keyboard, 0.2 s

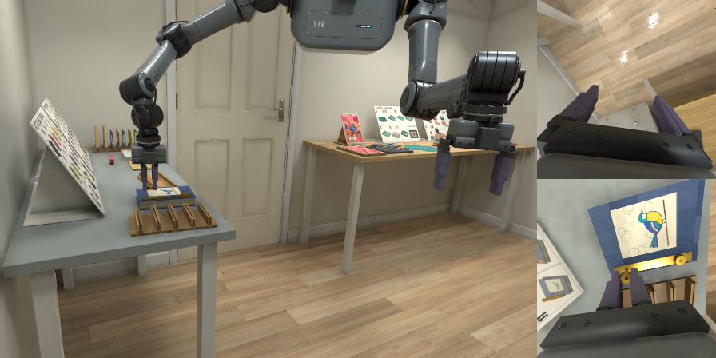R -340 324 1022, 0 100 1, 94 0 35, 18. L 393 169 650, 0 100 0, 99 0 -11, 94. Base. Camera 397, 2 27 96, 100 -6 0

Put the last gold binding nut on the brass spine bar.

R> a1 f11 x18
